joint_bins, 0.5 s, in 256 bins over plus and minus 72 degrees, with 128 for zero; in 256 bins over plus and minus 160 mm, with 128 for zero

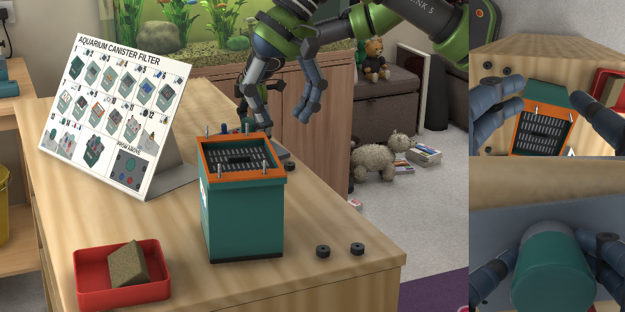R joints 17 24 47 -39 -49 -110, 613 -430 42, 0 0 -100, -42 91 0, 45, tips 0 -30 144, 12 32 146, -12 33 147. L joints -7 16 108 -14 -85 -161, 618 184 323, 0 0 -100, 96 26 0, 40, tips 0 30 146, 12 -28 146, -12 -28 147. Torso joints 845. Base. Camera 736 1124 672, -5 -91 -40, -100 6 -2

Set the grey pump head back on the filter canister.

116 120 167 131 91 130 61 128 128 128 128 128 128 128 128 128 128 128 128 128 128 128 82 128 128 128 128 128 128 128 128 128 128 128 128 128
